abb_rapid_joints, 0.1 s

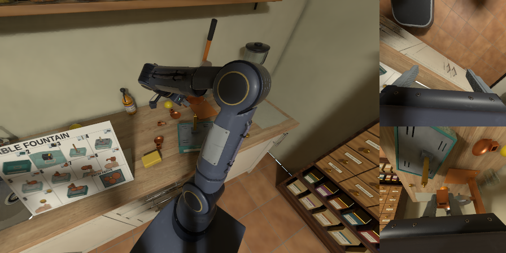R joints 6 2 -1 100 -58 88 109, 336 -465 246, -18 -61 -77, 96 -27 -1, 25. L joints 16 6 0 89 -20 80 -14, 392 398 213, 0 0 -100, 0 100 0, 110. Torso joints 536. Base. Head -54 48. Camera 18 -64 638, 39 -54 -74, -81 -59 0
T_ROB_R: MoveAbsJ [6.2,2.0,-0.6,100.5,-58.5,87.9,109.2], vmax, fine, tool0;
T_ROB_R: g_MoveTo 25.4;
T_ROB_L: MoveAbsJ [16.2,5.7,0.1,88.9,-19.5,80.2,-13.6], vmax, fine, tool0;
T_ROB_L: g_MoveTo 110.0;
Set_torso [536.2];
Set_base [0.0,0.0,0.0];
Set_head [-54.0,48.0];

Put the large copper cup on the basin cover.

T_ROB_R: MoveAbsJ [6.7,3.1,-1.4,98.8,-56.7,92.1,114.7], vmax, fine, tool0;
T_ROB_R: g_MoveTo 0.0;
Set_base [0.1,0.0,0.0];
